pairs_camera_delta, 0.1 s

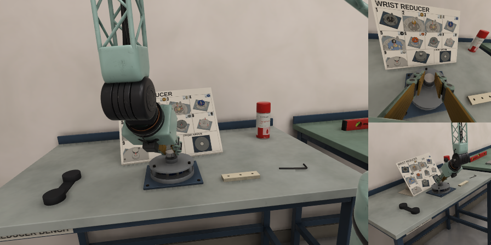R -49 89 745, 17 40 90, 98 -2 -18, 35. Base. Camera 367, -6 -97 -25

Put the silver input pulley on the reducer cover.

position x=+0 y=+5 z=+2 rotation rx=+0.0 ry=-0.1 rz=+0.1 grip=-35 | base forward=+0 left=+0 turn_left=+0.0
